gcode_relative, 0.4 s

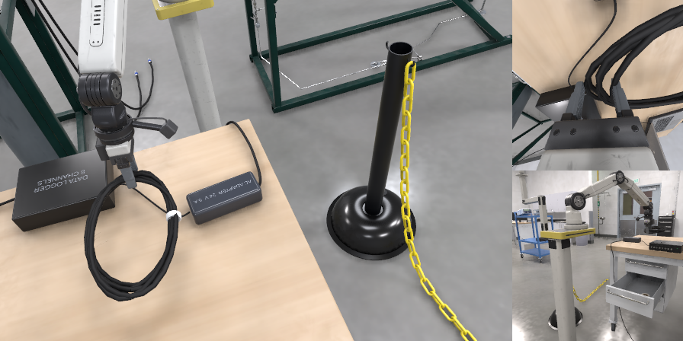R 689 -224 465, 15 -6 -99, 98 -11 16, 40. Camera 1305 -96 1084, -64 13 -75, 30 95 -10

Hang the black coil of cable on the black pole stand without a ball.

G91 G1 X-25.4 Y86.5 Z-10.4 A-2.8 B-6.3 C7.2 S30.8
